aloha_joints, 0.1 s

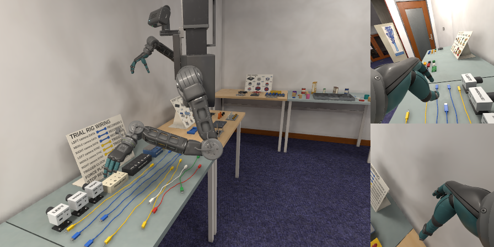R joints 111 89 -73 130 -90 91 -139, 399 -352 551, 0 0 -100, 100 0 0, 96, tips 15 -12 123, 21 106 124, 4 106 125, -13 107 122. L joints -23 17 9 132 -32 -84 89, 391 468 202, 41 21 -88, -7 -96 -27, 17, tips 15 -24 124, 15 -69 125, 6 -44 74, -10 -40 66. Torso joints 495. Base. Camera 24 1303 681, 4 -95 -30, -100 -3 -4
[-0.396, 0.289, 0.158, 2.298, -0.551, -1.460, 1.553, 0.18, 0.015, -0.024, 0.124, 0.015, -0.069, 0.125, 0.006, -0.044, 0.074, -0.010, -0.040, 0.066, 1.931, 1.556, -1.268, 2.264, -1.563, 1.587, -2.435, 1.00, 0.015, -0.012, 0.123, 0.021, 0.106, 0.124, 0.004, 0.106, 0.125, -0.013, 0.107, 0.122, 0.495, 0.000, 0.000, 0.000]

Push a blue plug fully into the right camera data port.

[-0.361, 0.216, 0.109, 2.213, -0.694, -1.491, 1.716, 0.18, 0.015, -0.024, 0.125, 0.015, -0.069, 0.125, 0.006, -0.044, 0.075, -0.010, -0.040, 0.067, 1.931, 1.556, -1.268, 2.264, -1.562, 1.587, -2.434, 1.00, 0.015, -0.012, 0.123, 0.021, 0.106, 0.124, 0.004, 0.106, 0.125, -0.013, 0.107, 0.122, 0.495, 0.000, 0.000, 0.000]
